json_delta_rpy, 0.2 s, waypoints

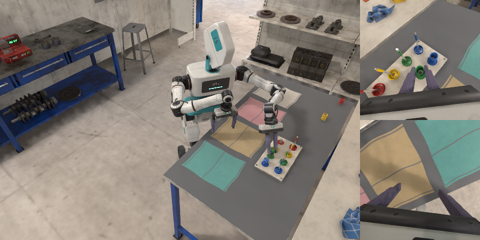R 438 -52 921, 0 0 -100, 0 -100 0, 128. L 687 161 905, 57 -6 -82, -10 -99 0, 29. Base. Camera 1481 -597 2052, -72 18 -67, 26 97 -2

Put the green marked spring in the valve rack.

{"right": {"position": {"x": -0.1, "y": 0.0, "z": -0.1}}, "left": {"position": {"x": -0.2, "y": 0.1, "z": -9.5}, "grip": 0.16}}
